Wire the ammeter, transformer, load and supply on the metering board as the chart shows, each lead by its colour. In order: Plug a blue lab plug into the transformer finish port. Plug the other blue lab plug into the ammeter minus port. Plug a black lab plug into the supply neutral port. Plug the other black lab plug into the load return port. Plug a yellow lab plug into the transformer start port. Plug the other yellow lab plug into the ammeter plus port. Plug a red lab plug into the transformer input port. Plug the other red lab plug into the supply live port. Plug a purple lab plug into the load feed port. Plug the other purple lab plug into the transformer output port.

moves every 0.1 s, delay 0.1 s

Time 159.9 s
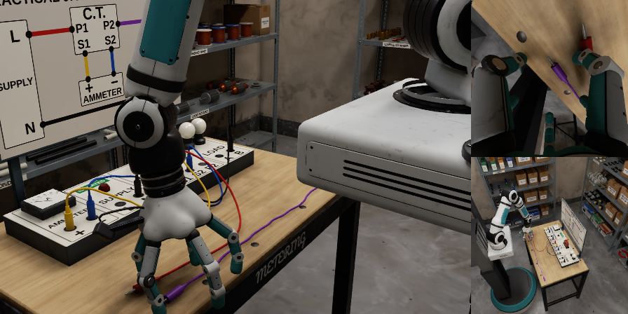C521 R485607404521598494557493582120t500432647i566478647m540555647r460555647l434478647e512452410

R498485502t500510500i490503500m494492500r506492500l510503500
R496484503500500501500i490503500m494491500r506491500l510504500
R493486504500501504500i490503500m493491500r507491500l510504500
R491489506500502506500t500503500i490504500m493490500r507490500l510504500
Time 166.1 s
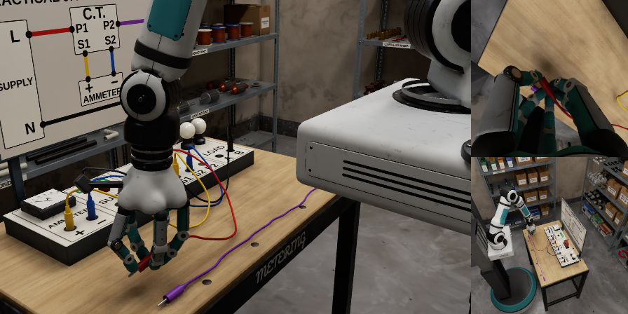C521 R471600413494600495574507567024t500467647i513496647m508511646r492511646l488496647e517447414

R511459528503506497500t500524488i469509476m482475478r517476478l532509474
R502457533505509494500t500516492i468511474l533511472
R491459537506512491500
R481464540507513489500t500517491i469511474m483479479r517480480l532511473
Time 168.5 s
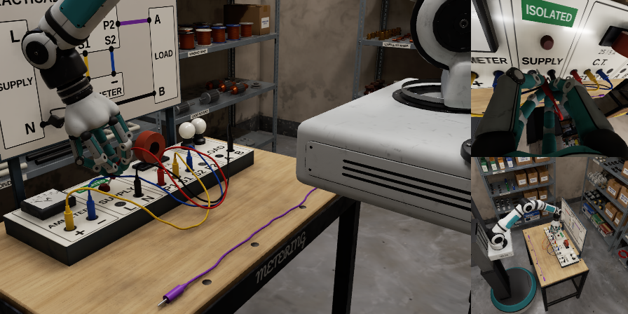C521 R445588471539592506591460514016t500473645i511496646m506508645r493508644l489496647e501473439

R502487500
R503473498500499501500
R508463489499496505500
R515461479498492509500m483481482l533511471
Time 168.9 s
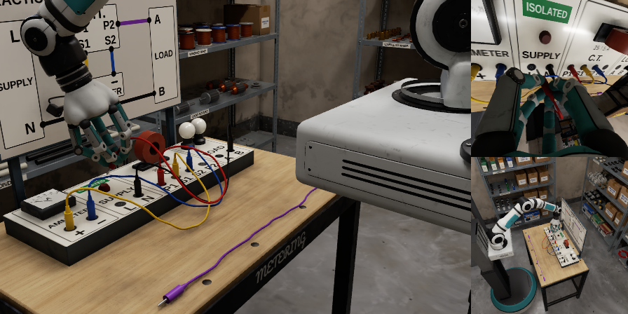C521 R445581470537592507591462516016t500473645i511496646m506508645r493508644l489496647e503470438

R521471470497489513500
R526486463496486515500
R528495458494485517500
R530498455492484518500
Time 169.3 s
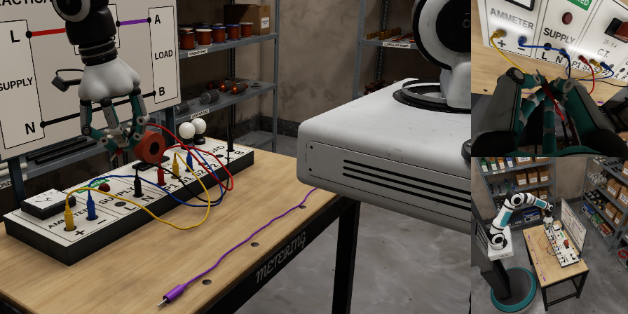C521 R455571456516598507592483535016t500473645i511496646m506508645r493508644l489497647e519448430

R531500454490483518500i469512473r516482483l534511471
R531502454489483517500
R525509462490485514500
R515517476491488511500
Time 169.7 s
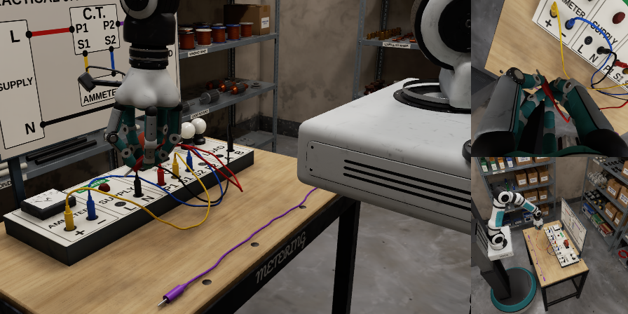C521 R467572435490599493581513557016t500473645i511496646m506508645r494508644l489497647e538434423

R508521484492490509500
R506522487492491508500
R504524491492492507500
R501526495492492507500
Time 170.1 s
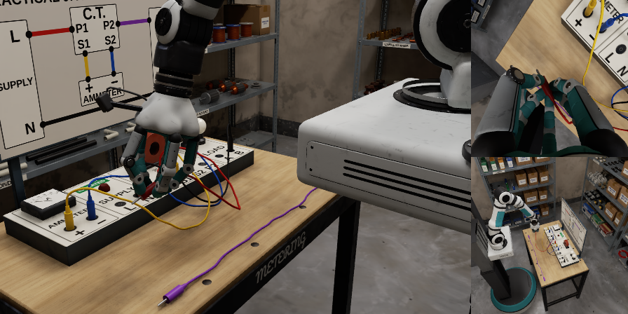C521 R470582428479595479569530566016t500473645i511496646m506508645r494508644l489497647e537435424

R499527497492491507500t500516492l534510470
R498527498493491508500
R494533491493492507500
R488541483494493506500
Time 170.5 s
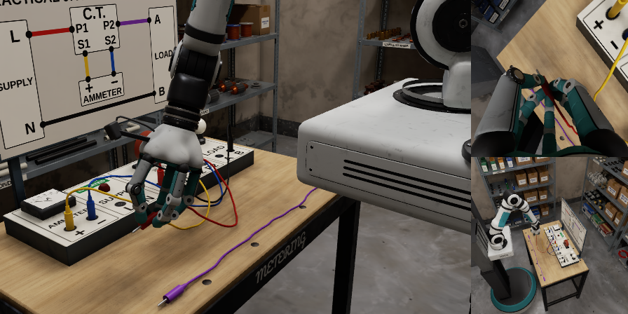C521 R468597425473589464555545570015t500473645i511496646m506508645r494508644l489497647e522446433

R483535476496495504500
R481521471
R484510474m483482483r515482484l535510469
R488505481t500514493i472511478m486484486r513484487l531509475
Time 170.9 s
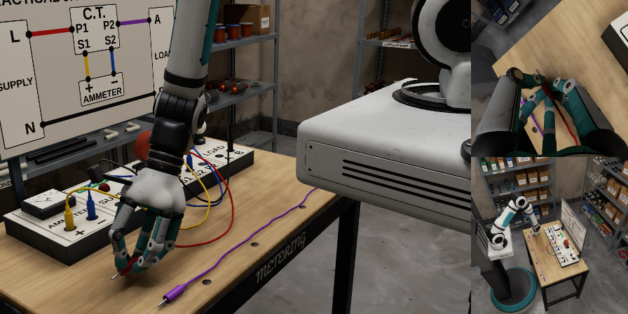C521 R461608414472587459550550571015t500473645i511497646m506508645r494508644l489497647e511456432

R493502490t500506497i487505492m494493495r506493495l514504491
Rt500499500i500499500m500499500r501500500l501500500
Rm500500499r500500499l499500500
Rt500499500i500500499m500500499r500500499
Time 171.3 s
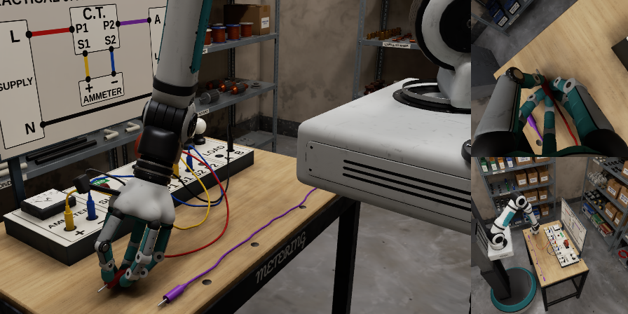C521 R458609410472587459550550571018t500472645i513495647m507509646r493509645l487496648e508458429

Rt500499500i500501499m500501499r500501499l500500499
R501499499t500497500i502500499m501502500r499502500l499500499
Rt500493501i507498500m504506501r495506501l494498499
Rt500489501i516495499m509512501r491513501l486495498
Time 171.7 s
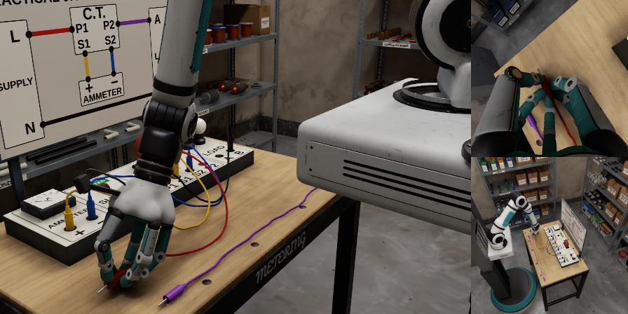C521 R458609410471587459550550571021t500470645i514495646m508510645r492511644l486496647e508458428

Rt500487502i519494501m512517502r487517502l482494500
Ri515495501m510515501l484494501
Rt500496501i509497501m507510501r494509501
hold
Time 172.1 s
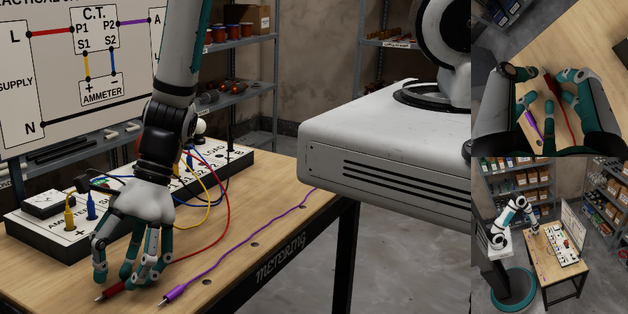C521 R458609410471587459550550571057t500456647i532490647m519527646r480527646l468490647e508458428

Rt500501500r499502500l498499500
R501498500t500502500
R501493500501500499500t500503500
R501486500503500498500t500501500i499500500m499499500r500499500l502501500
R502485499506500496500t500504500i496501500m498497500r502497500l504501500
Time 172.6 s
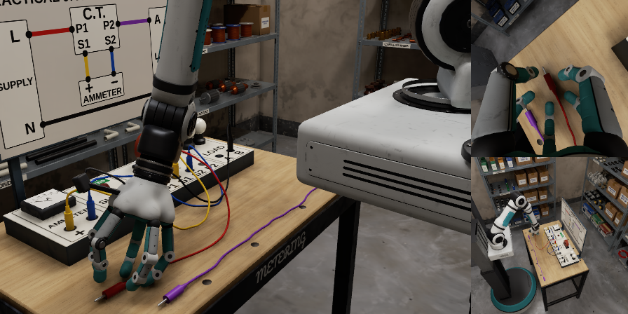C521 R458608410472587460550549571060t500458647i535489647m521529647r479529646l465489647e509457428

R502489499509500494500t500506500
R500492499510500493500
R499492499510500493500t500506500
R500492499510500493500t500503499i495502499m497496499r503496499l505502499
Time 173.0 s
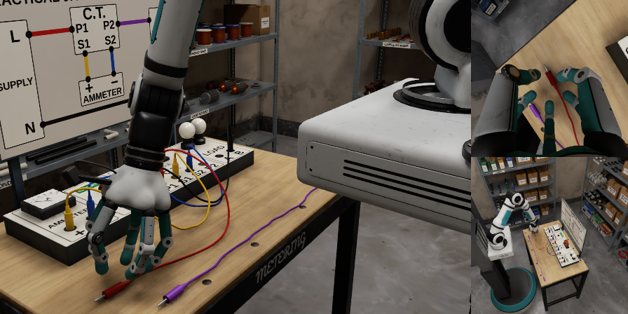C521 R459603410479593471554536576052t500464647i531490647m520527647r480527646l469490647e513451422

R501491499509500493500t500506498i491503497m494492497r506492497l509503497
R500492500509500493500t500501500i501500500m500501500r500500501l499500500
R501493500509500493500m502503501r498503501
R501492499508500494500
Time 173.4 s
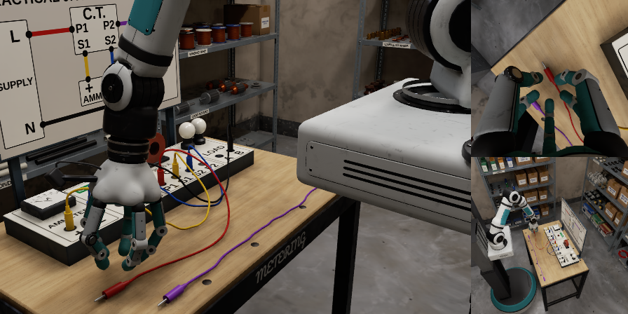C521 R458600410489598485556519580041t500469646i526492645m516522645r484522645l474492645e515449417

R501492500507501496500
hold
hold
hold
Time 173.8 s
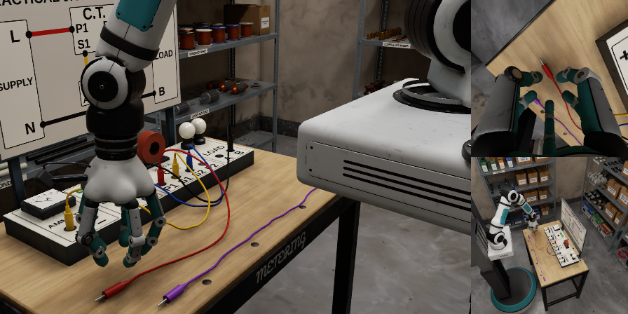C521 R458597410495600494558507581048t500468647i531490646m519526647r481526646l469490647e515448414

R500503499500503500500
R498507497499506500500
R498508497499506500500
R499506498500505500500
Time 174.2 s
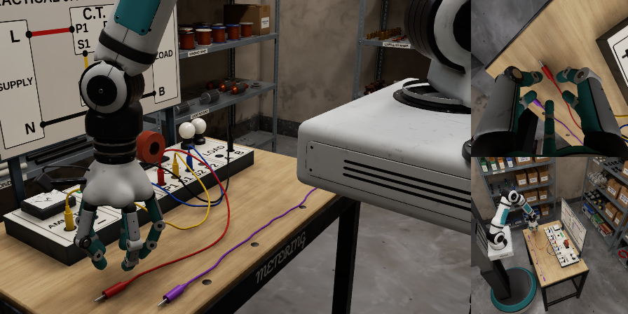C521 R458599410495600494562508578049t500468647i531490646m519526647r481526646l469490647e514450413

R500503498
R501500499
hold
hold
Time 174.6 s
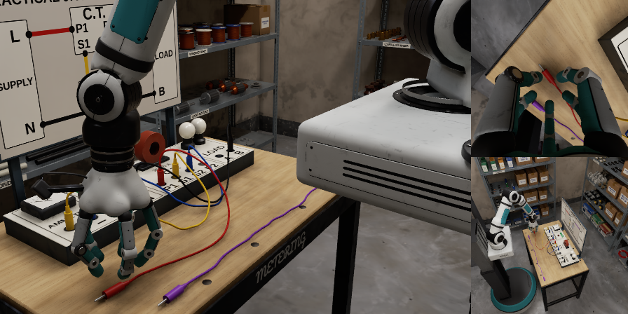C521 R457601409495600494565508576049t500468647i531490646m519526647r481526646l469490647e513451413

R501507501499500501500
R502515501
R502518501
R501515500
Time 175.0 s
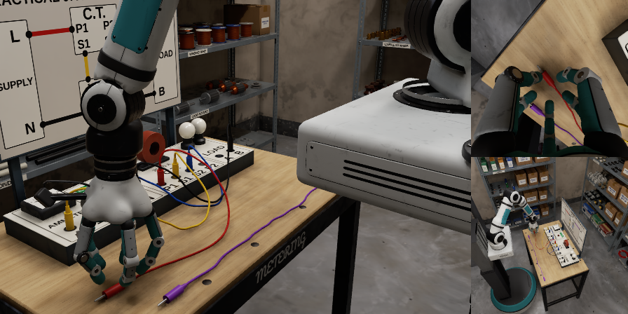C521 R457606409495600493565509576049t500468647i531490646m519526647r481526646l469490647e510453413

R501512500
R502509500
R502507500
R501504500
